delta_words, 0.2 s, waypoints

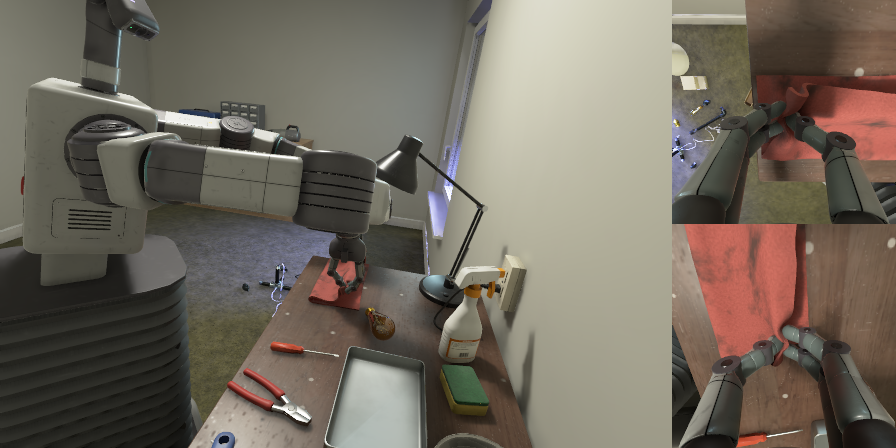R 73 479 831, 8 99 12, 97 -5 -22, 0, tips 0 -9 145, 12 6 147, -12 6 147. L 106 479 1042, 16 99 -3, -25 1 -97, 0, tips 0 9 146, 12 -5 147, -12 -6 147. Camera 1297, 3 35 94, 100 -9 0

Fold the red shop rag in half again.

R right 5 up 3 near 1 tipaway 1 tipright 1t500528482i500475486m500476486 L right 2 up 2 near 1 tipaway 0t500470482i500525486m500524487
